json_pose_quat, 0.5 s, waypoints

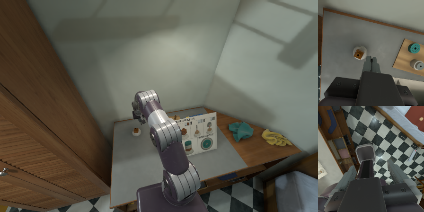R 311 -155 380, 0 0 -100, 0 -100 0, 94. L -53 714 147, 0 24 -97, 100 4 1, 6. Base. Head 77 43. Camera -42 84 873, 16 71 -68, 98 -22 0
{"right": {"position": [0.311, -0.155, 0.380], "rotation": [0.000, 1.000, 0.000, 0.000], "gripper": 0.094}, "left": {"position": [-0.053, 0.714, 0.147], "rotation": [0.084, -0.687, -0.716, -0.088], "gripper": 0.006}, "base": [0.000, 0.000, 0.000], "head": [1.349, 0.749]}

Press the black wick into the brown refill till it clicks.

{"left": {"position": [-0.104, 0.704, 0.138], "rotation": [0.090, -0.670, -0.733, -0.082], "gripper": 0.000}}
